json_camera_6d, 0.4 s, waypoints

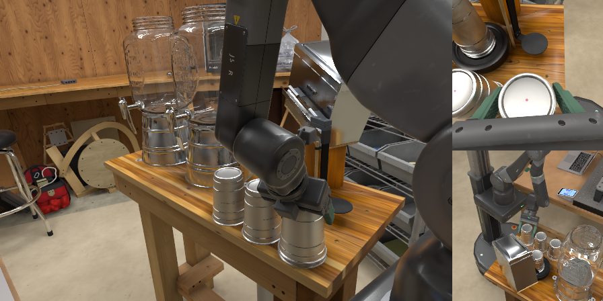R 155 119 582, 42 52 75, 81 15 -56, 83. Camera 410, -6 -94 -35
{"arm": {"position": [0.155, 0.119, 0.582], "rotation": [0.403, -0.842, 0.359, 0.814, 0.150, -0.561], "gripper": 0.083}}

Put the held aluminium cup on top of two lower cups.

{"arm": {"position": [0.155, 0.116, 0.581], "rotation": [0.403, -0.842, 0.358, 0.814, 0.151, -0.561], "gripper": 0.083}}
